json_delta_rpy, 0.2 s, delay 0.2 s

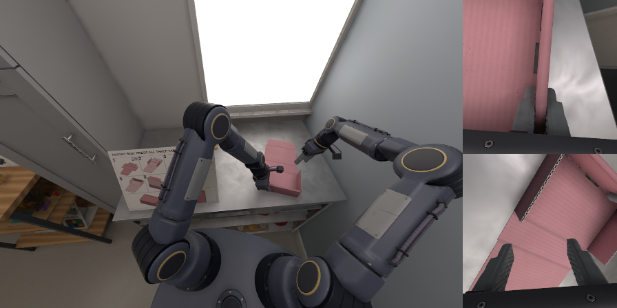R 556 -228 122, -11 29 -95, -58 76 30, 60. L 425 -92 27, -2 -42 -91, -100 4 0, 9. Base. Head 12 52. Camera 48 14 740, 60 13 -79, 21 -98 0

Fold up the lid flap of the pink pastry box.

{"right": {"position": {"x": 29.0, "y": 11.2, "z": -20.9}, "rotation": {"roll": -3.3, "pitch": -2.2, "yaw": 13.8}}, "left": {"position": {"x": -29.8, "y": 1.3, "z": 0.1}, "grip": 0.00}}
